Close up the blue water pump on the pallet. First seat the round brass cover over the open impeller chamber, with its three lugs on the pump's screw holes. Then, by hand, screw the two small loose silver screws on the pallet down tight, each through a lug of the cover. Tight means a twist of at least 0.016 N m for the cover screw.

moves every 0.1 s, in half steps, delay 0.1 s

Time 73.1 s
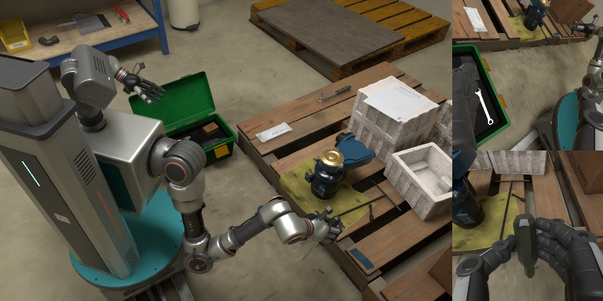C547 R576767401572558539548500412021t500479645i523517647m500518647r477518647e463781384 L413731538579551467490457410126t500576645i523426647m500426647r477426647e323762515

L500500502 B519522516
B527532522
B534539527
B539542531
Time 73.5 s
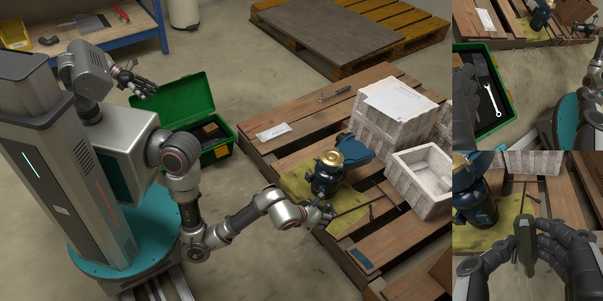C547 R571768418570558543552500415021t500479645i523517647m500518647r477518647e459781397 L403731549581551470494457410126t500576645i523426647m500426647r477426647e313762521

B542544533
B543543532
B542539530
B537533527
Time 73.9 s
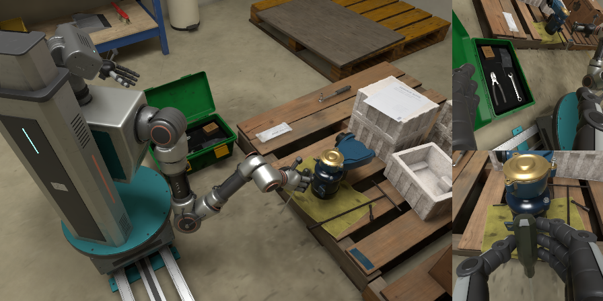C547 R556767464565558550561500421021t500479645i523517647m500518647r477518647e446781434 L375731575584551479504457410126t500576645i523426647m500426647r477426647e287762540

B530526522
B522518516
B512509508
hold
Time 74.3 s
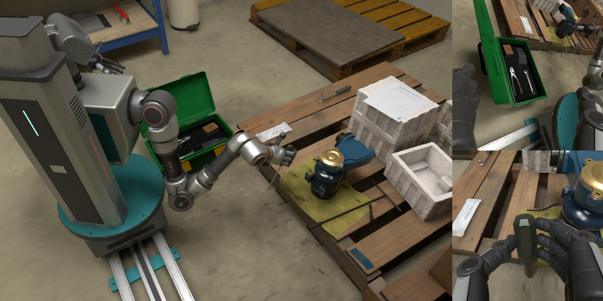C547 R548767488562558553565500424021t500479645i523517647m500518647r477518647e441781448 L361731589585551484509456410126t500576645i523426647m500426647r477426647e277762547

hold
hold
hold
hold
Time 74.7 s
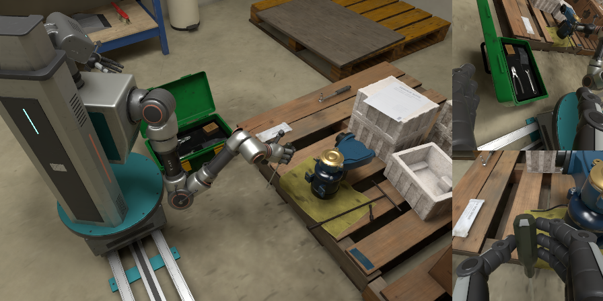C547 R548767489562558553566500424021t500479645i523517647m500518647r477518647e441781449 L360731589585551484510457410126t500576645i523426647m500426647r477426647e276762547

R505502547501508496500
R513502595501518490500
R514500613500522488500
R514500613500522486500
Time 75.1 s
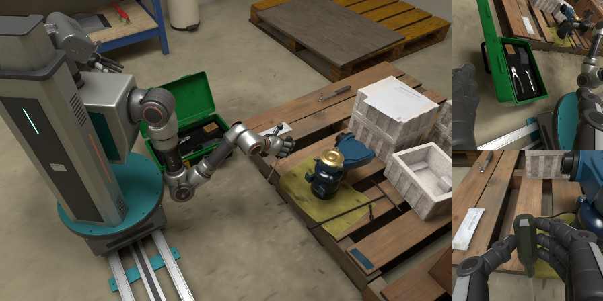C547 R550768505570554547557497418021t500479645i523517647m500518647r477518647e440784467 L360731589585551484510457410126t500576645i523426647m500426647r477426647e276762547

R521500612500522488500
R529500611501518490500
R544498603501512492500
R560500593501508494500
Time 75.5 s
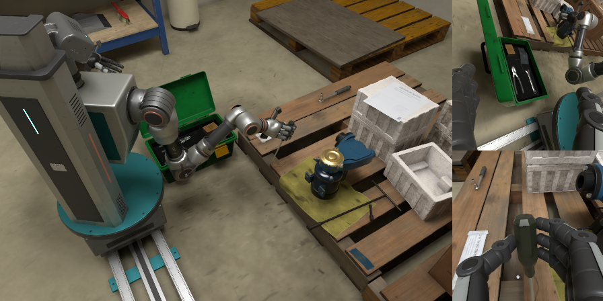C547 R557768528579548538546494412021t500479645i523517647m500518647r477518647e440782492 L360731589585551484510457410126t500576645i523426647m500426647r477426647e276762547

R573504583e554476564
R573514571500502498500e556478546
R550550545e525490520
R523586521e492502497
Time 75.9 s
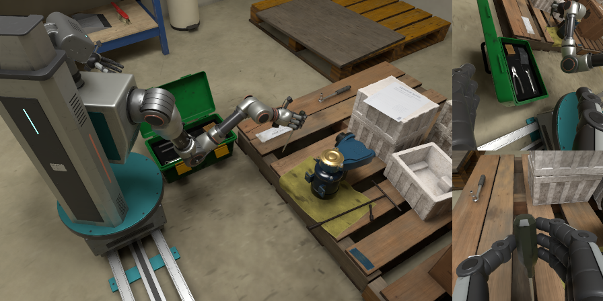C547 R571770542580547536544493411021t500479645i523517647m500518647r477518647e449778502 L360731589585551484510457410126t500576645i523426647m500426647r477426647e276762547

R505600507e480508487
R500594500e478508487
R498582498e483506490
R498568500e489504494
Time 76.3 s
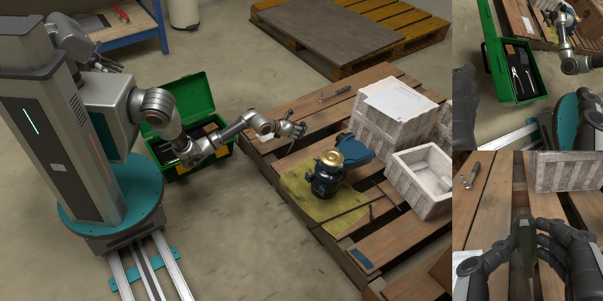C547 R572791544581547536544493411021t500479645i523517647m500518647r477518647e446779500 L360731589585551484510457410126t500576645i523426647m500426647r477426647e276762547

R498554500e492502497
R498540500e496502497
R498520500
R500506498
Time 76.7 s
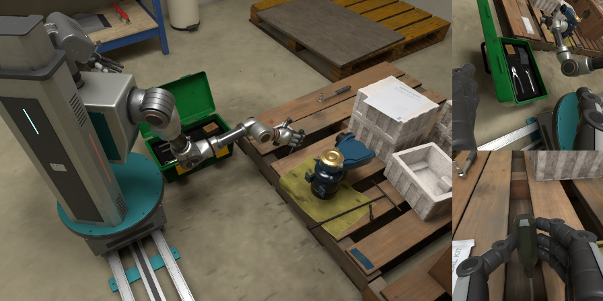C547 R572801544581547536544493411021t500479645i523517647m500518647r477518647e444779499 L360731589585551484510457410126t500576645i523426647m500426647r477426647e276762547

hold
hold
R500506500
R500512500
